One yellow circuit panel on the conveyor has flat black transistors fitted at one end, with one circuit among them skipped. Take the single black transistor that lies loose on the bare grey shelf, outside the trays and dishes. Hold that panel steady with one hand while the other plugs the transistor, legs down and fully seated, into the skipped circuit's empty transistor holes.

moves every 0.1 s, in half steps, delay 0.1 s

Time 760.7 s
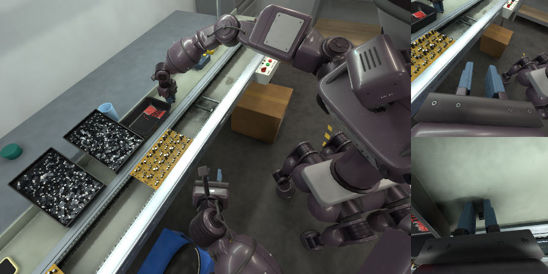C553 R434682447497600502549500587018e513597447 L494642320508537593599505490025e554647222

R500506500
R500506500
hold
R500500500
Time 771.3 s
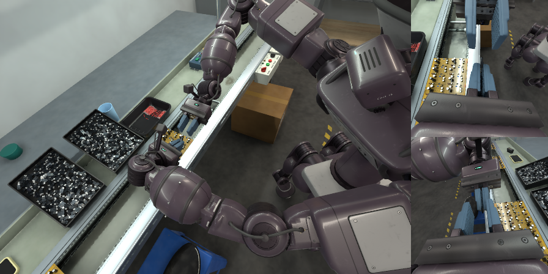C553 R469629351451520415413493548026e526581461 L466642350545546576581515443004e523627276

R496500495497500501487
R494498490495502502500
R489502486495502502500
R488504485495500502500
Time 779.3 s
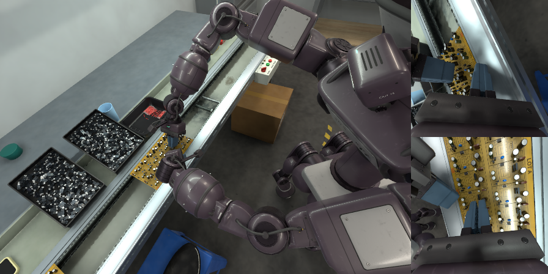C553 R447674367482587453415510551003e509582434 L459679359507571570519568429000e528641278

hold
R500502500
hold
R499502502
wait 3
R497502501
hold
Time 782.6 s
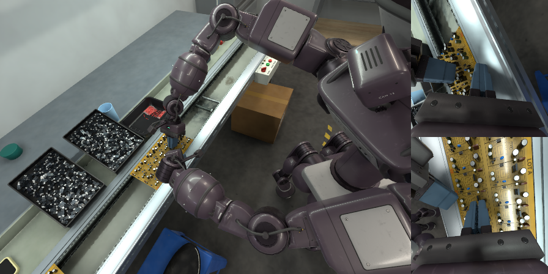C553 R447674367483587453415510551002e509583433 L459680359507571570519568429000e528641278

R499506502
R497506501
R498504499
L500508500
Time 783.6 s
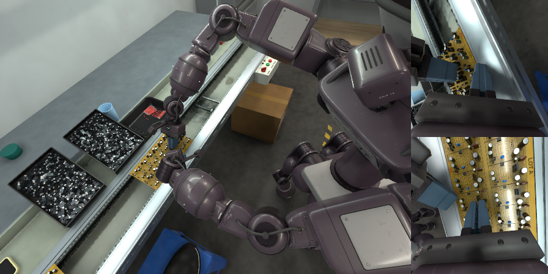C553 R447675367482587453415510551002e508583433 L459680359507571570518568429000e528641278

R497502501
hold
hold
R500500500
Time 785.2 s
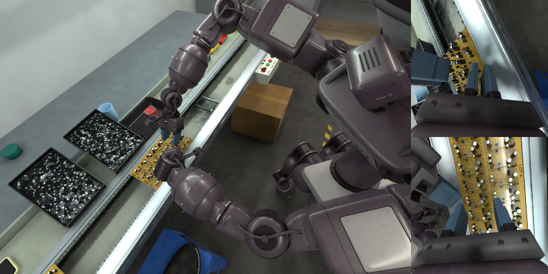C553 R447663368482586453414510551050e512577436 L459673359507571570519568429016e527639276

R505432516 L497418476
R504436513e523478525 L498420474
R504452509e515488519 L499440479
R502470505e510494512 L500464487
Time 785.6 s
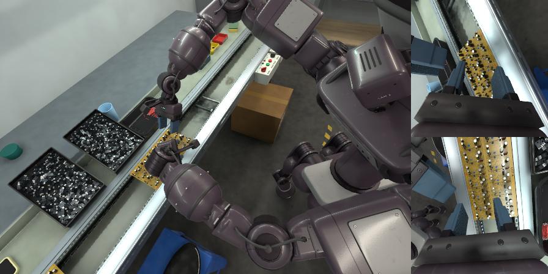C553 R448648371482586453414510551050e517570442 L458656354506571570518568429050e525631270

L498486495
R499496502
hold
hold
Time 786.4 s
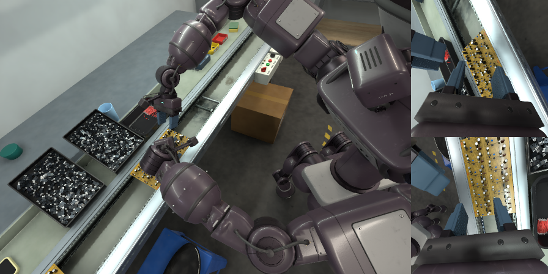C553 R448644372482587453414510551050e518569444 L458651352507571570518568429050e525629268

hold
hold
hold
hold
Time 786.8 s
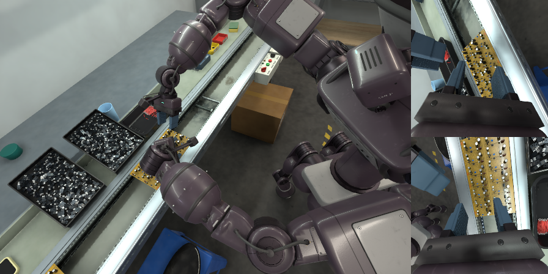C553 R448644372482587453414510551050e518569444 L458651352507571570518568429050e525629268

hold
hold
hold
hold
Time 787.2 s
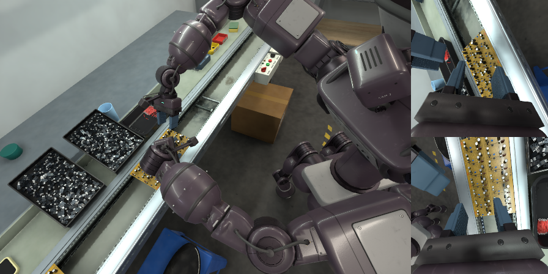C553 R448644372482587453414510551050e518569444 L458651352507571570518568429050e525629268

hold
hold
hold
hold
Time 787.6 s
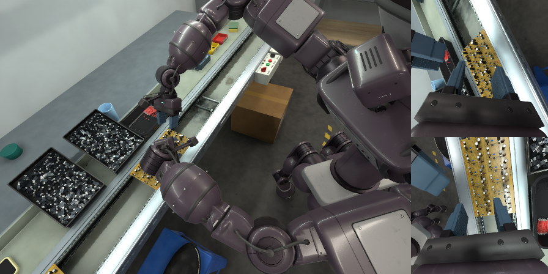C553 R448644372482587453414510551050e518569444 L458651352507571570518568429050e525629268

done
